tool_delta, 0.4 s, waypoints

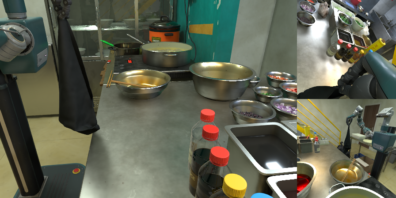R -234 35 624, 6 100 -2, 92 -7 -40, 0, tips 15 39 125, 24 48 125, 6 48 126, -10 43 56, -22 42 51. Camera 1253, 0 43 91, 100 0 0

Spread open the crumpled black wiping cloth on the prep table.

R578527482501499532500t506543475i493481491m497480487r500500500l500500500
